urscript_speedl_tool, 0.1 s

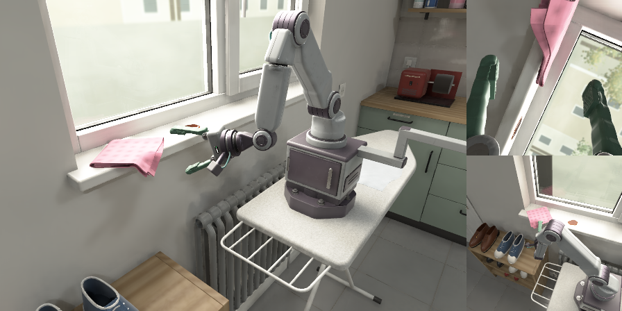R -127 336 737, -91 27 31, -28 -96 1, 100. Camera 1490, 0 43 90, 100 0 0

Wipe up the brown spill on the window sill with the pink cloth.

speedl(in_tool([0.005, -0.021, 0.044, -0.03, -0.04, 0.05]), a=5)
rq_move(0)
